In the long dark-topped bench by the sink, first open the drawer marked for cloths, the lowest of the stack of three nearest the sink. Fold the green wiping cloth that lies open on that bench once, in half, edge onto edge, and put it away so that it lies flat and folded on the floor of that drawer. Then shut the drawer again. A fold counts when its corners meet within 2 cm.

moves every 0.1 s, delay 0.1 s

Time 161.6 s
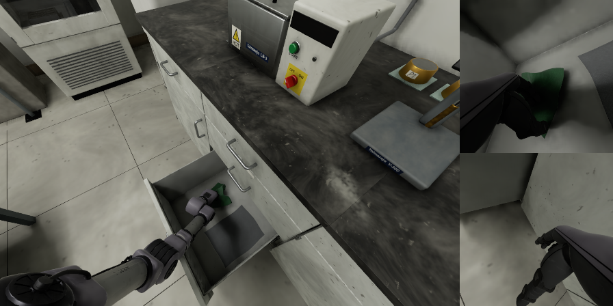C557 R556704195479590463544543579096t515488623i526605624m505606625r484606622l460602603e507635131 L476758331499600498452498412040t515481624i523426625m505427624r489460566l473463560e448653256 E529557

Li500499501m500497501
Lm500497501
Li500499501m500496501
Lm500496502
L498503497
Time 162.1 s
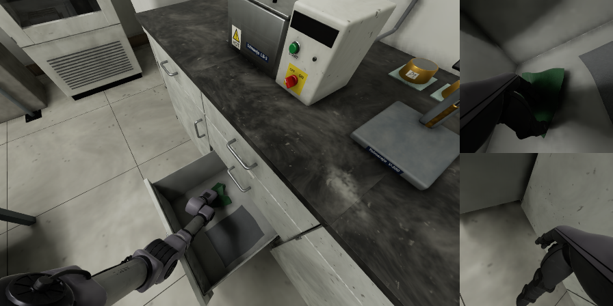C557 R556704195479590463544543579096t515488623i526605624m505606625r484606622l460602603e507635131 L476758331500600499452499412040t515481624i523426625m505426624r489460566l473463560e448653256 E529557

hold
Lm500496501
Li500499500
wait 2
Lt500497500i500504500m500502501
Lt500495500i500505500m500504501
Lt500495500i499505500m500504500
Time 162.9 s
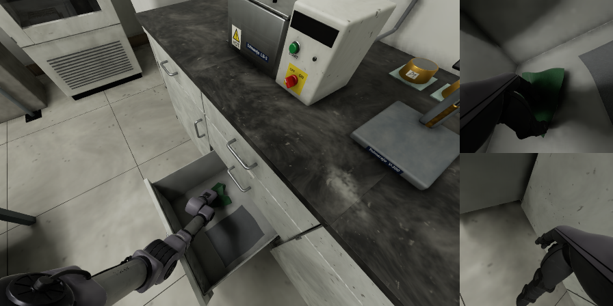C557 R556704195479590463544543579096t515488623i526605624m505606625r484606622l460602603e507635131 L476758331500600499452499412040t515481624i523425625m505426625r489460566l473463560e448653256 E529557

Lt500496500i499506500m500505500
Lt500496500i499505500m500504500
Lt500496500i499506500m500504501
L498504496t500496500i499506500m500504501
